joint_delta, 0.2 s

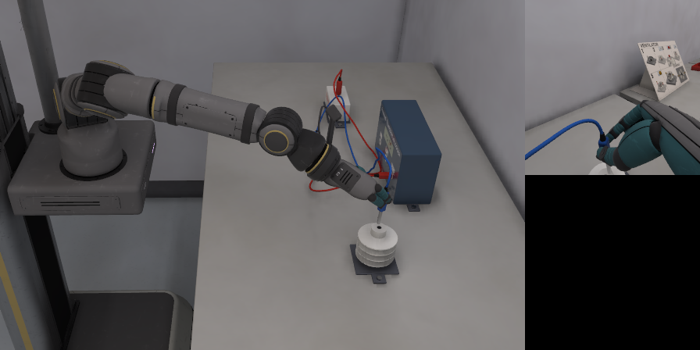R joints 70 56 62 66 130 -26 -117, 638 -326 156, 63 36 -69, 50 -87 0, 2, tips 13 28 104, 13 49 106, 5 38 54. Torso joints 492. Base. Camera 400 -1122 791, 3 80 -59, 100 -3 1

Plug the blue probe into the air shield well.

R500500500500500500500498t501506499i501494498m500500500 B500500500
